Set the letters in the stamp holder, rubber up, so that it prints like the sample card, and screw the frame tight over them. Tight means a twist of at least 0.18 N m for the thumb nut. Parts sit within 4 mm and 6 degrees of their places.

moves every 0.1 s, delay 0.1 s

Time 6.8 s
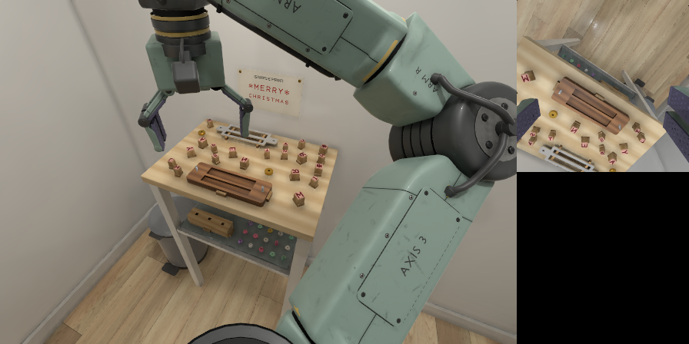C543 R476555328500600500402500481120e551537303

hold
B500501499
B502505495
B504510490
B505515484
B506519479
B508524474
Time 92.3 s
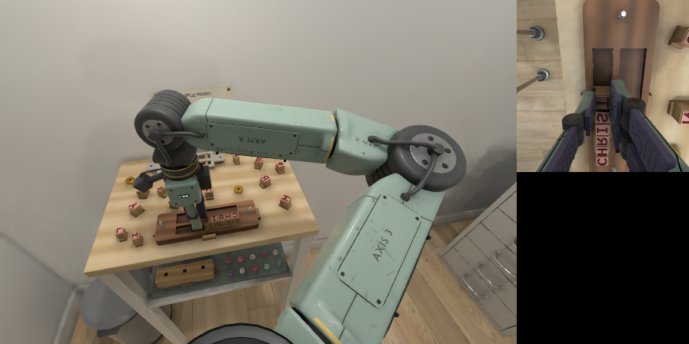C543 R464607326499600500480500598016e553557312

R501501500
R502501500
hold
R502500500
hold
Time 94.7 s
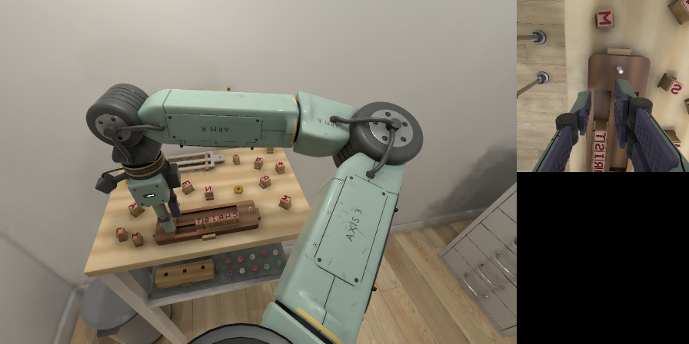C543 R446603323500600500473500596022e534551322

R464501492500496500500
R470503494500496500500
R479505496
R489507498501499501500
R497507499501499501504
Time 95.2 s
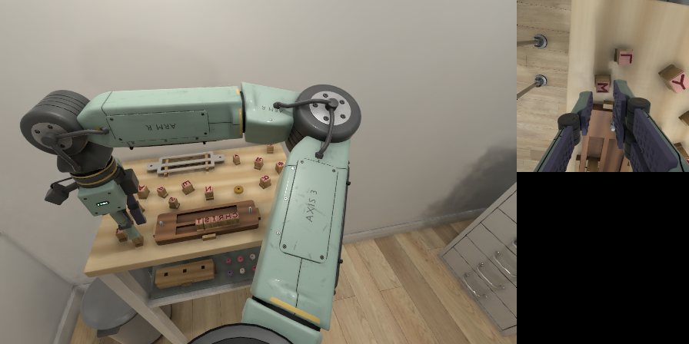C543 R431605319501600500467500594022e520549328

hold
hold
R500500500500500500497
hold
hold
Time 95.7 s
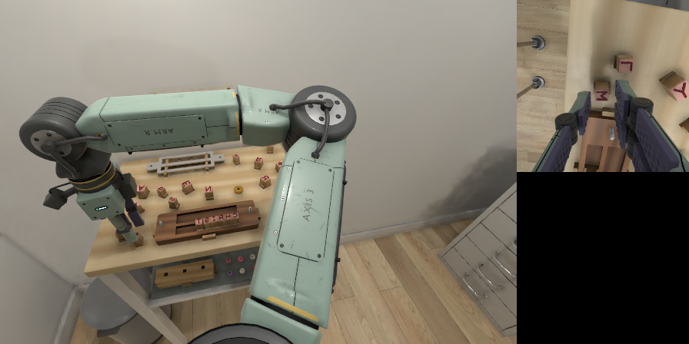C543 R431606319500600501466499594023e520550328

hold
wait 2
R500501500
R500502500
R500504500
R500505500
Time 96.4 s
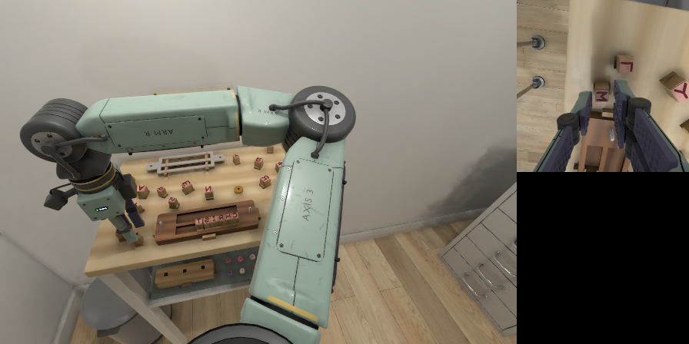C543 R431607319500600501466499594023e520550328

R500506500
R500506499
R500506499
R500505499
R500503500
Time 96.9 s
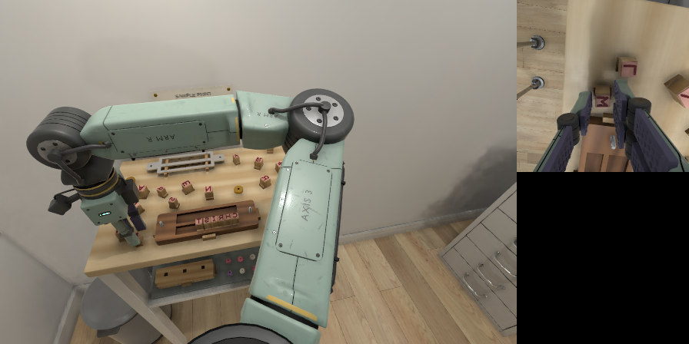C543 R430610319500600501466500594023e520551328

R500502500
hold
hold
R500500500499500500490
hold
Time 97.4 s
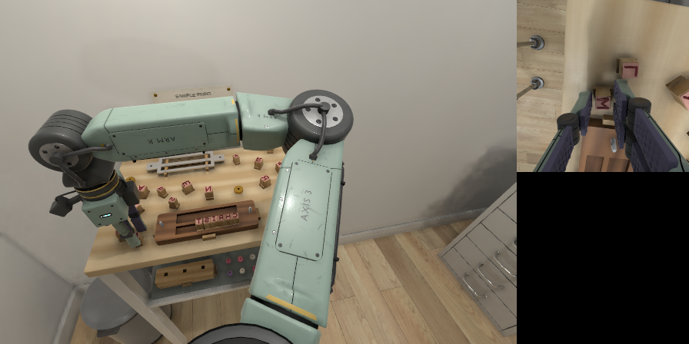C543 R430611319500600500466500594019e520552328

hold
hold
hold
R500500500500500500496
hold
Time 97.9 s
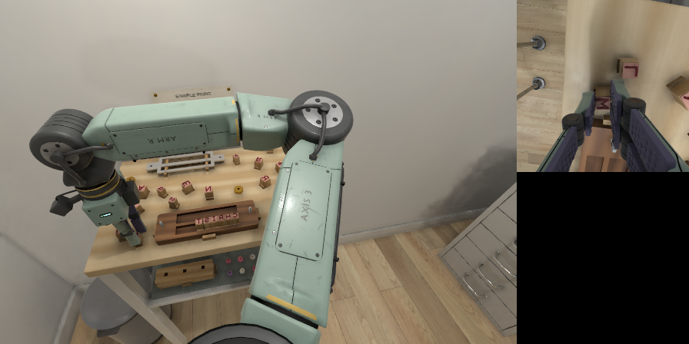C543 R430611319500600500466500594016e520552328

hold
R500495500
R500490500
R501484500
R502481501
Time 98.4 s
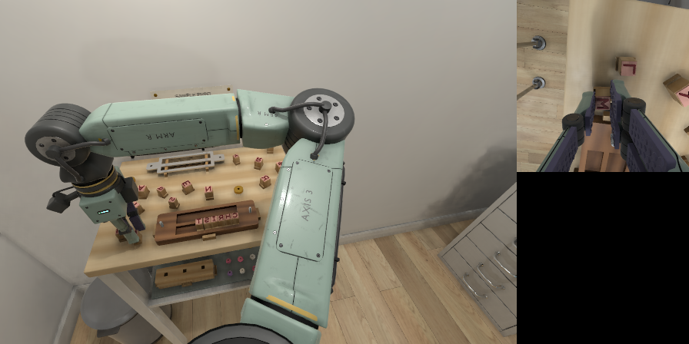C543 R431607319500600500466500594016e520550328

R508482502500501500500
R515486504500502500500
R525490507500503500500
R533495509500505500500
R537498510500505500500
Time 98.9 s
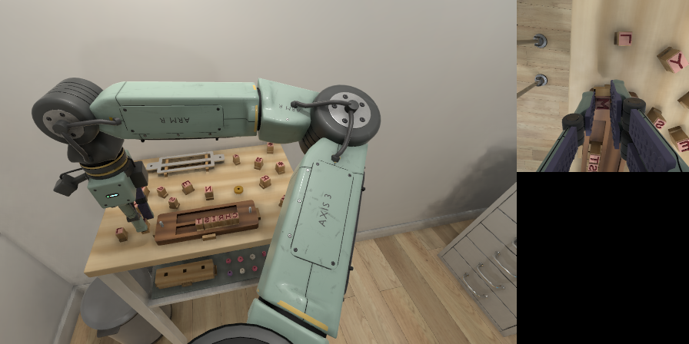C543 R441600322500600500471500596016e531549323

R537499510500506499500
R535499509500506499500
R532502508500505499500
R522506505
R513510502
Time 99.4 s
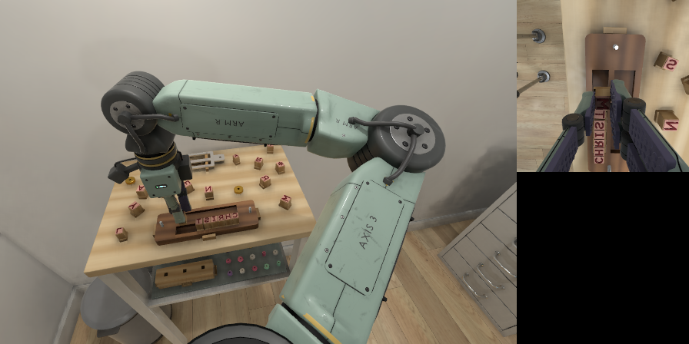C543 R458601326500600500479500598016e547552315

R506512500500501500500
R502510500500501500500
R501508500
R500505499
hold
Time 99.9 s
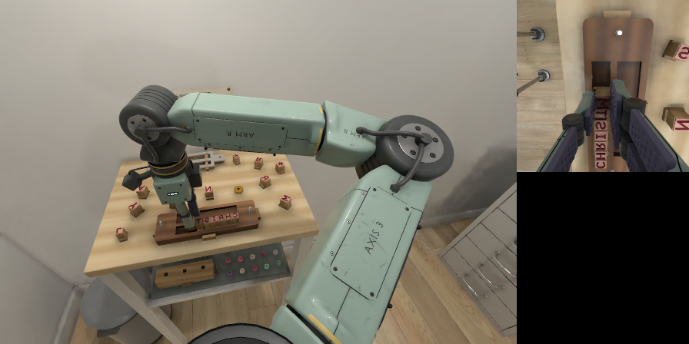C543 R460606326500600500480500598016e549554314

R500500500
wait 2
R500501499
R501501499
R501501499
hold
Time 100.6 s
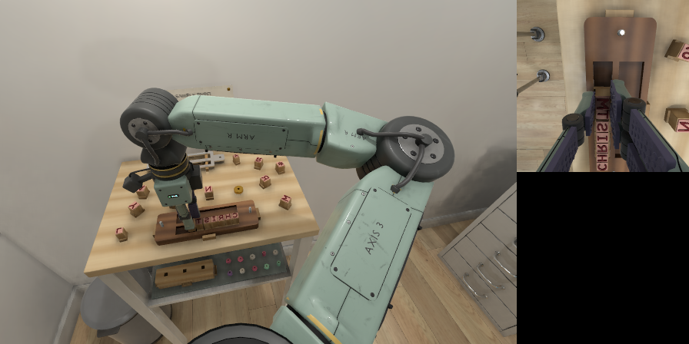C543 R460606325500600500480500598016e549555314

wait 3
R500501501500499500500
R500501501500498500500
R500502500
hold
R500502500
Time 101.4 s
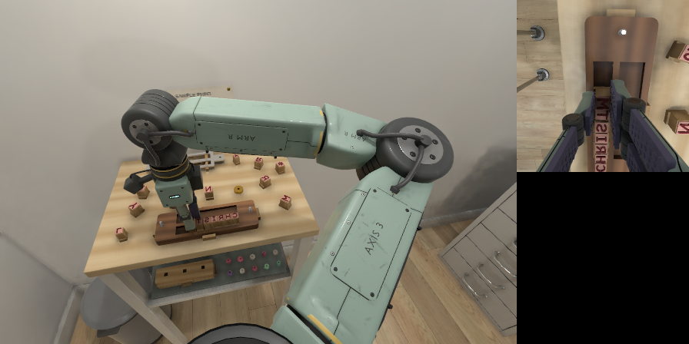C543 R460607326500600500478500598016e549555314

R501502500
hold
R501500500
R501500500
hold
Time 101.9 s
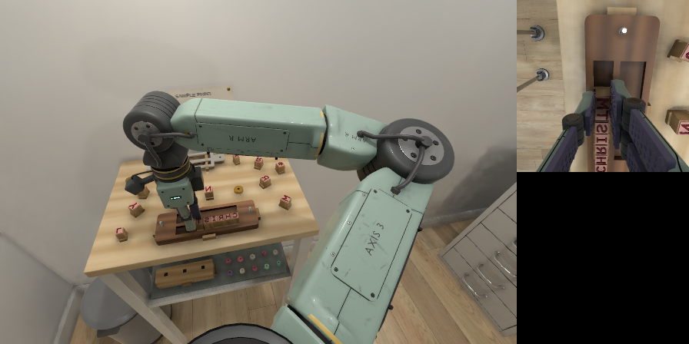C543 R461607326500600500478500598016e550556314

R501500500
hold
hold
hold
R500500500500500500514
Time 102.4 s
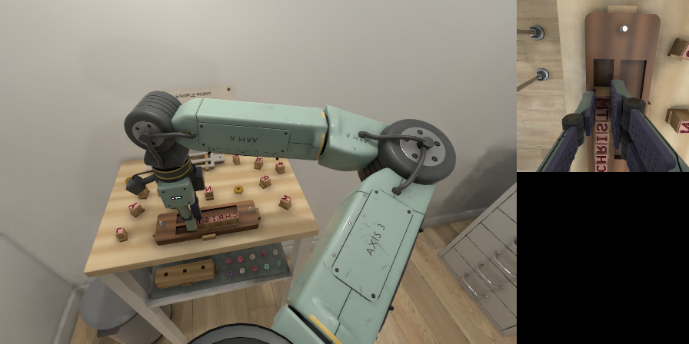C543 R461607326500600500478500598016e550556314

R500500500500500500505
hold
hold
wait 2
R500497501
R501493502
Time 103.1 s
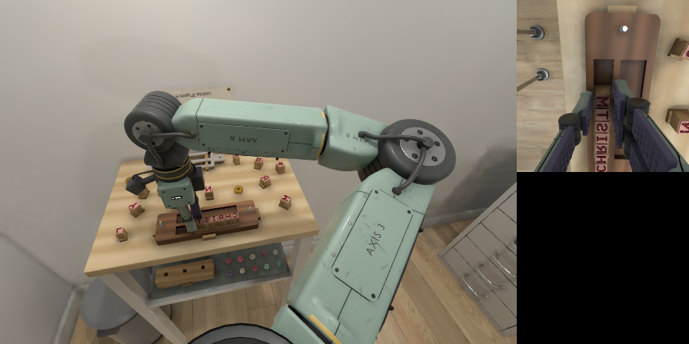C543 R461607326500600500478500598021e550555314

R503492510500498500500
R506493520500497500504
R510495529500496500500
R512497534500495500500
R512498536500494500497
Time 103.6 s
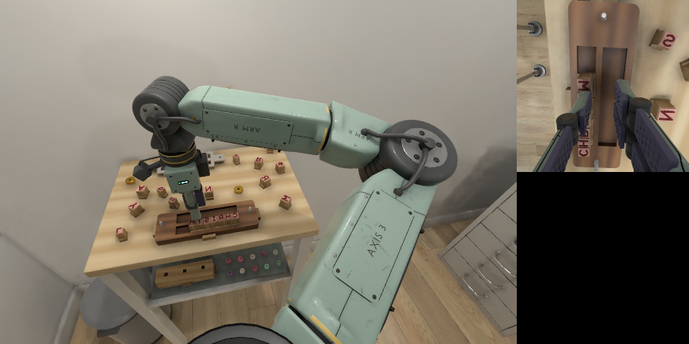C543 R465603337500600500473500596025e551557314

R511499536500495500500
R512499536500495500500
R512500535501495499500e497497501
R511500536501494499500e495489500
R510500537501494500500e494492503
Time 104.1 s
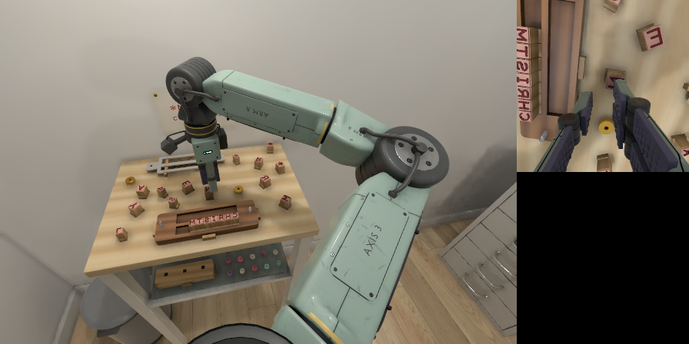C543 R470603355500600499464501593022e549557315

R510500536501494500500
R510501535501494500503
R511501535501494500500
R511500537501495500500
R510501536501495500500
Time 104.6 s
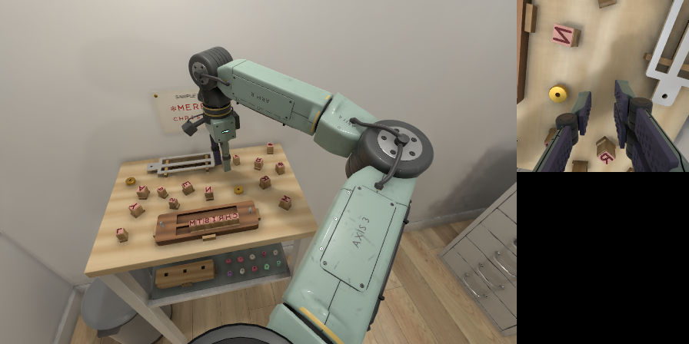C543 R476604374500600499454501589025e544559319

R510502535501494500500
R508504527501495500500
R505506517501497500500
R503507509
R501506503
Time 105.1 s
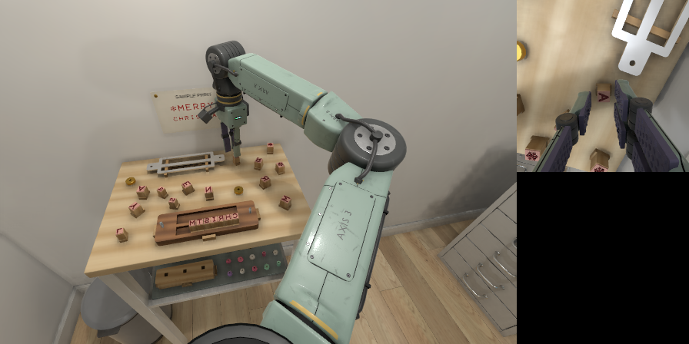C543 R480606388500600500447500585025e540561322

hold
hold
hold
R500501500
R501502499
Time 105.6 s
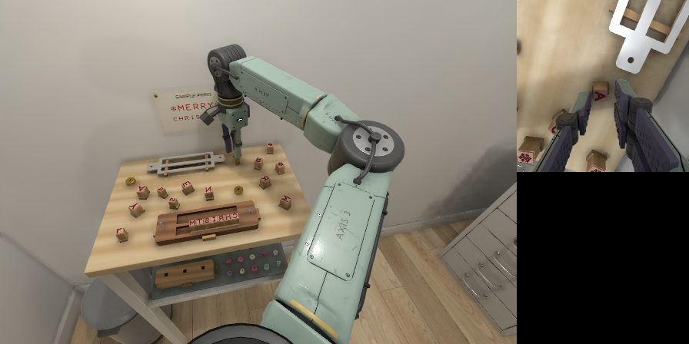C543 R481607389500600500447500585025e540561322

R501503498
R501504498
R502505499
R501506499
R500506499
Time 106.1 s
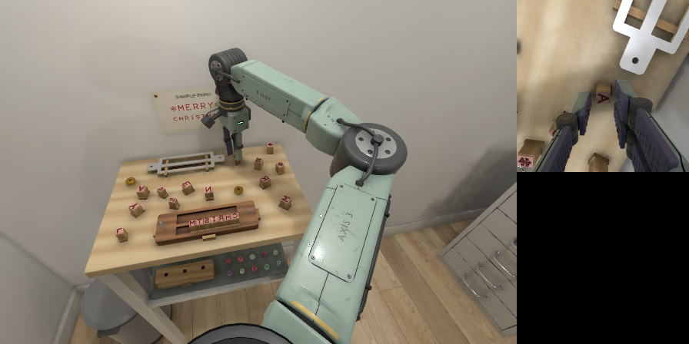C543 R481610388500600500447500585025e541562322

R500506500
R500504500
R500503500
R500501500
hold
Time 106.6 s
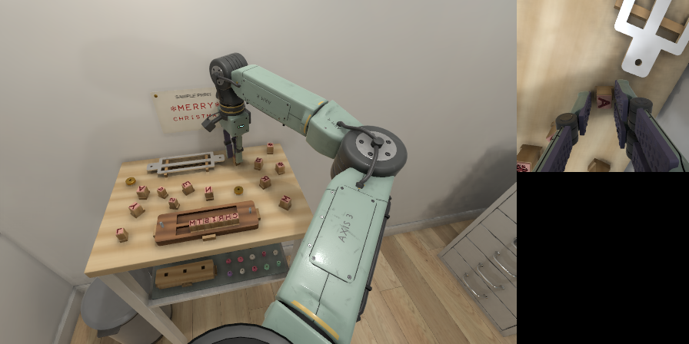C543 R481611388500600500447500585025e542563322

hold
R500500500500500500488
hold
hold
hold
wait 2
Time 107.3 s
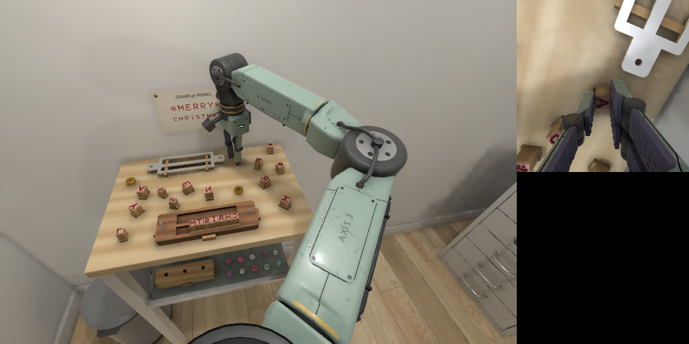C543 R481611388500600500447500585016e542563322

R499496500500500500496
R499491501
R499485500
R500481499
R498482494
R495486488
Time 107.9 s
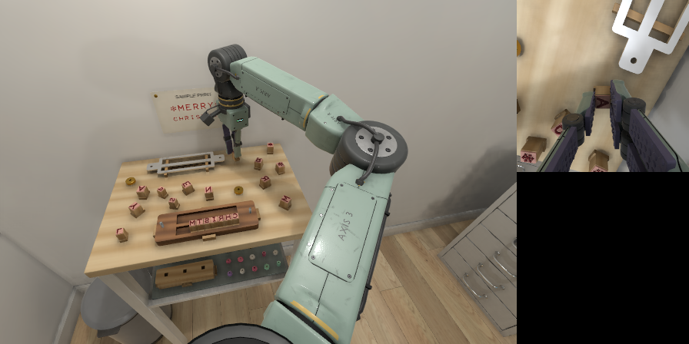C543 R481604387500600500447500585016e541559321

R493491480500501499500
R491495475499503500500
R488497469499505500500
R486499466499506500500
R484499464500506500500
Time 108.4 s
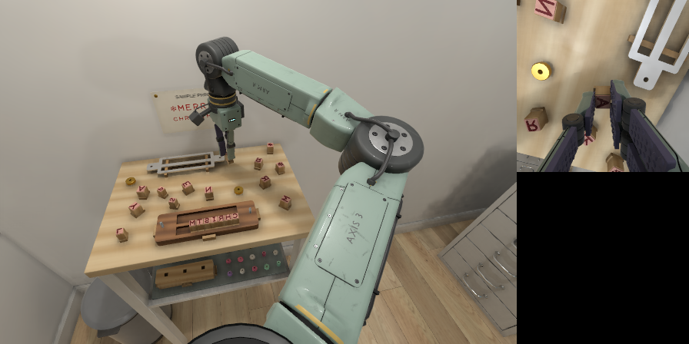C543 R476601375501600500452500587016e545557318

R485499464499506500500
R486499464499506501500
R487499465499507501500
R486499466499507500500
R484500465499506500500
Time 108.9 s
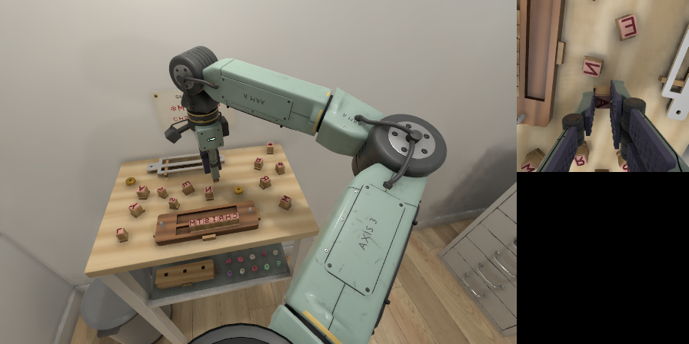C543 R467600354500600500464500593016e548553315

R485500465499506500500
R487499464499506500500
R487499465500506501500
R486499465500506501500
R486500467499506500500
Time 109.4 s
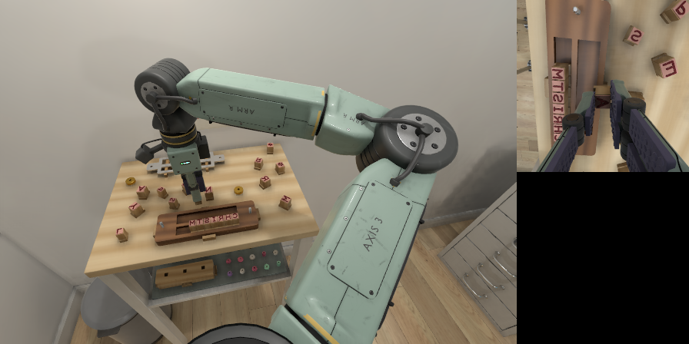C543 R460600334500600501474499597016e547549313

R488502472499506500500
R492506481
R497510489
R500511496
R501509498
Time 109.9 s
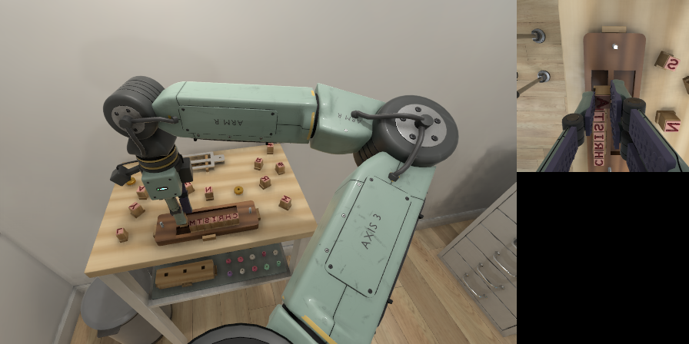C543 R456603325500600500479500598016e546548314

R500507499
R500505500500501500500
R500502500
R500500500500500500500
hold
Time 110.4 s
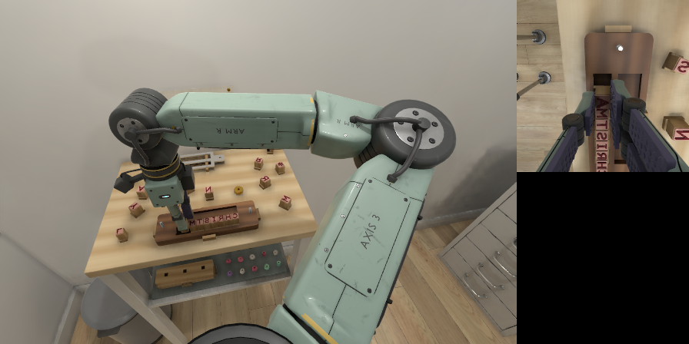C543 R456606325500600500480500598016e546549314

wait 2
R500501500
R500502500
R500502500
R500502500
R500503499
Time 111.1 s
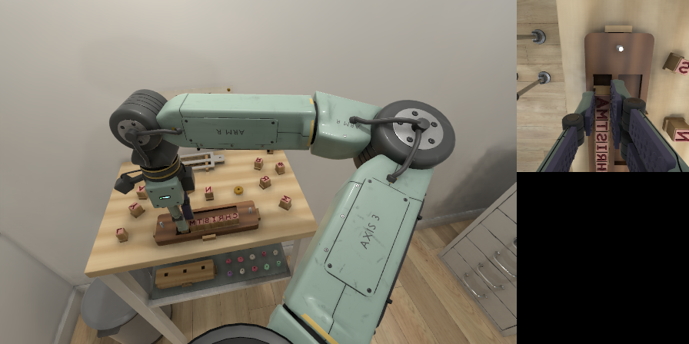C543 R456606325500600500480500598016e546549314

R501503499
R501502500
R501502501
R501501501
R502501501
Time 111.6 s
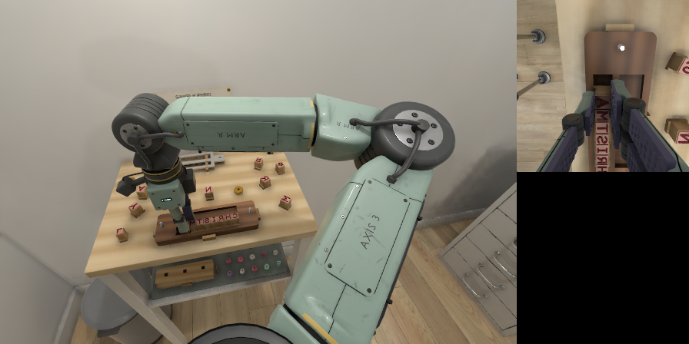C543 R457608325500600500480500598016e546549314

R502500500
R502500500
hold
hold
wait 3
R500500500500500500514
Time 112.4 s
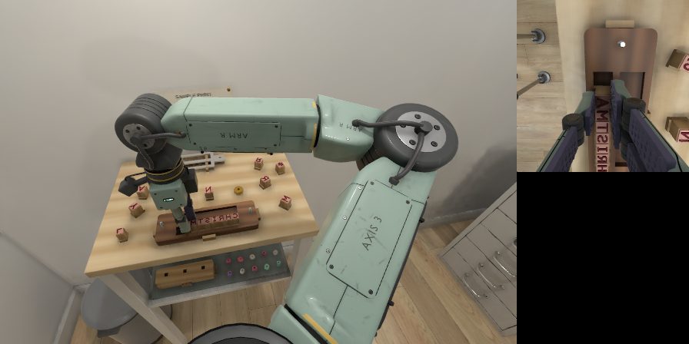C543 R457608325500600500480500598016e547550314

R500500500500500500505
hold
hold
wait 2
R500497500
R500493501500499500500
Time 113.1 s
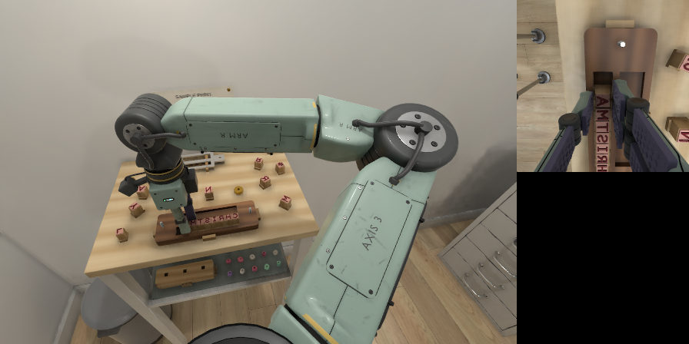C543 R457608325500600500480500598021e547550314

R498492503500495500500
R496493505500490500504
R494495508500486500500
R493497510500484500500
R493498510500483500497
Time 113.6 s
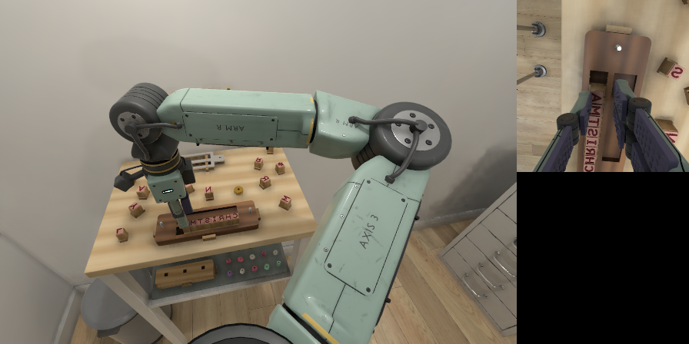C543 R456604328500600500464500593025e544551316

R493498510500482500500
R493498510501482500500
R493499510501483500500
R494500510500483500500
R494501510500483500500
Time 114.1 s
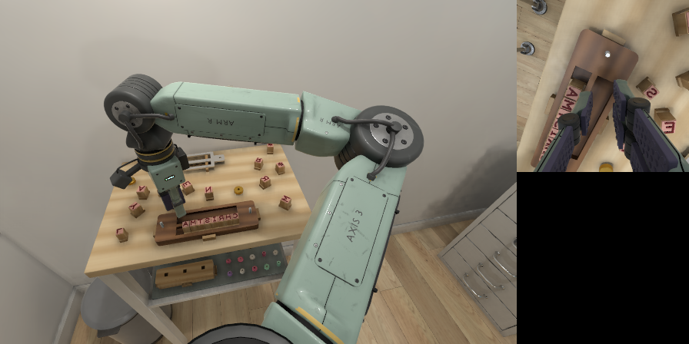C543 R452603333500600500436500577022e540555320

R493501510500483500500
R493501510500483500505
R493501510500482500500
R494501510500482500500
R493501510501483500500
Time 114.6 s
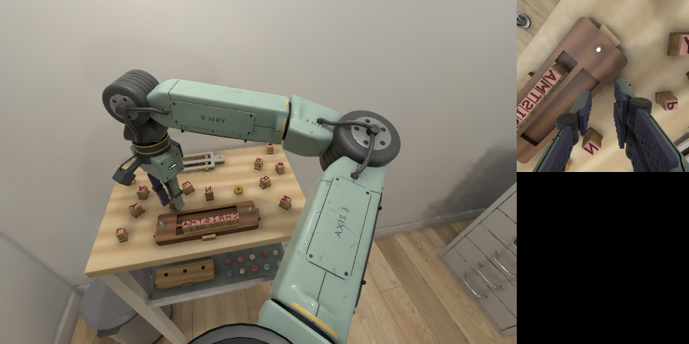C543 R448604339500600499414500552027e535558324

R493501510501483500500
R493500510500482500500
R494500509500484500500e493497502
R495503507500487500503e496492500
R496505505501491500500e497493499
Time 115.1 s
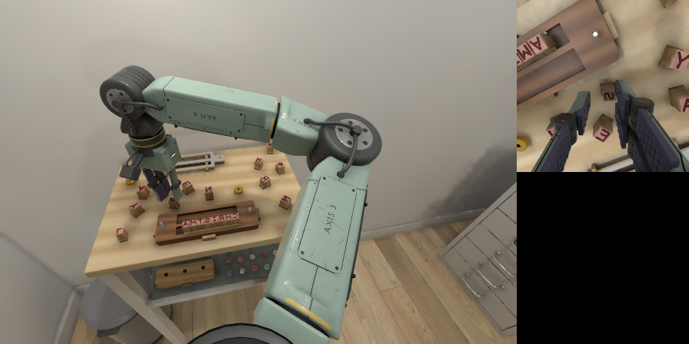C543 R445604344500600500403500523027e532558326

R497507503501495500497e499498500
R498506501
R500503500
hold
hold
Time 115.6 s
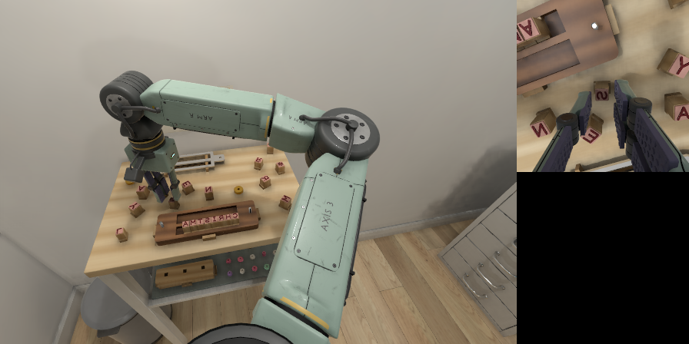C543 R444607345500600500401500517024e531558326

hold
hold
R500502500
R500504500499499500500
R500505500
R500505500500499501500
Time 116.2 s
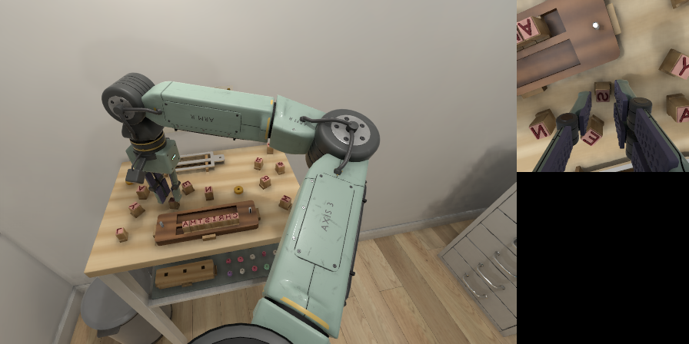C543 R444608345500600500401500516024e531559326

R500505500
R500506500500499500500
R500506500
R500505500
R500503500
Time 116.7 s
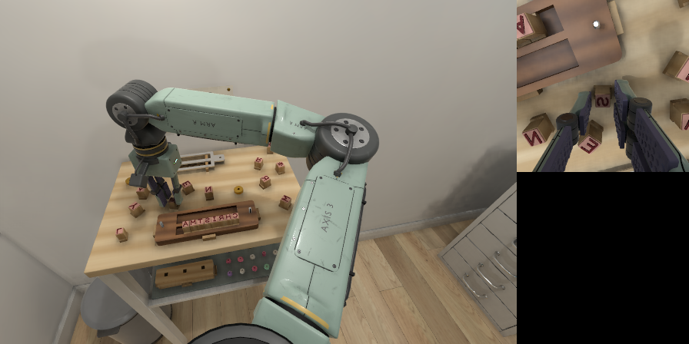C543 R444611345500600500401500515024e532560327

hold
hold
hold
R500500500500500500488
hold
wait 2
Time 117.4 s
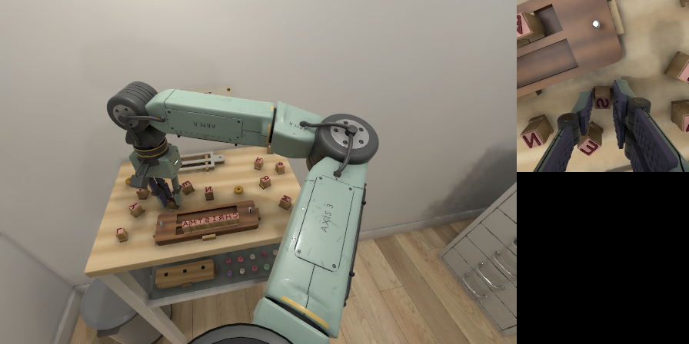C543 R444611345500600500401500515017e532561327

hold
hold
R500500500500500500496
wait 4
R501496500
R501490500
R501484500
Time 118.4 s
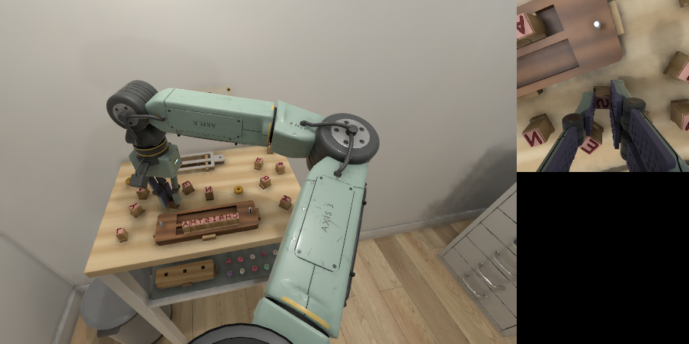C543 R444609345500600500401500515016e532560326

R501480499
R502482496500502500500
R503485494500505500500
R503491492500510500500
R504496491500514500500
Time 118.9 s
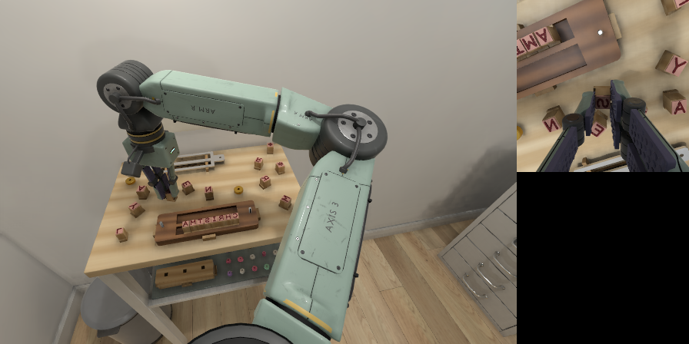C543 R445601343500600500403500522016e533555325

R504499490499517500500
R503499491499517500500
R503499491500517500500
R503499491500517500500
R504499491500518500500
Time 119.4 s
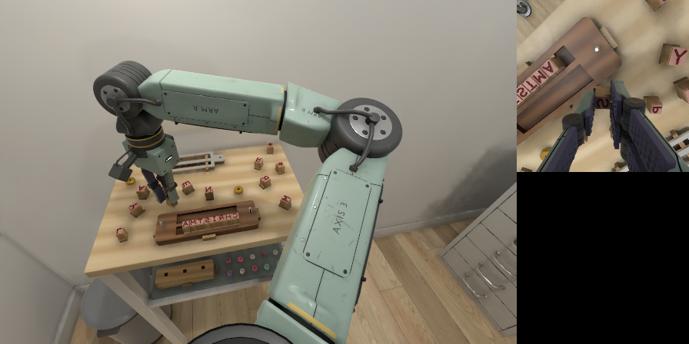C543 R447600337500600500414500552016e536551322

R504500491499518500500
R503500491499517500500
R503500491500517500500
R504499491500517500500
R504499490500517500500e505500496
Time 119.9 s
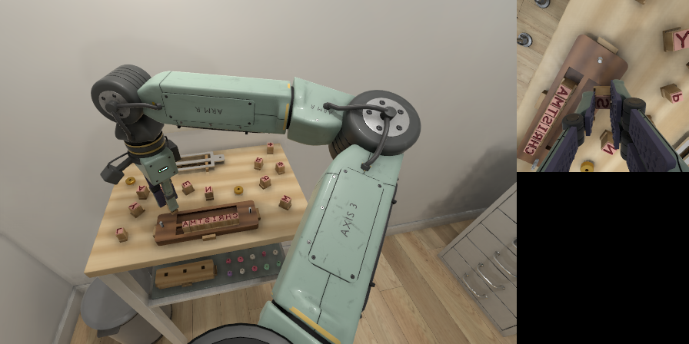C543 R449600333500600500436500577016e538547318

R504500490500517500500e505507500
R504500491499517500500e505504499
R504499491499518500500e505496496
R503500490500518500500
R503500491500516500500
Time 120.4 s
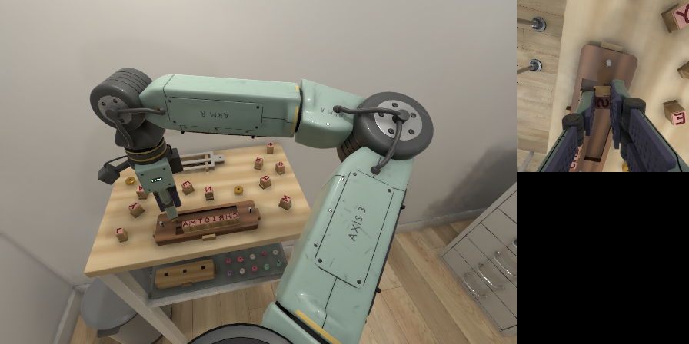C543 R451600327500600500464500593016e541547317

R503501493500515500500e504502498
R503506495500510500500e503512503
R502511496500505500500e503515504
R501511498500502500500e502511503
R501510499
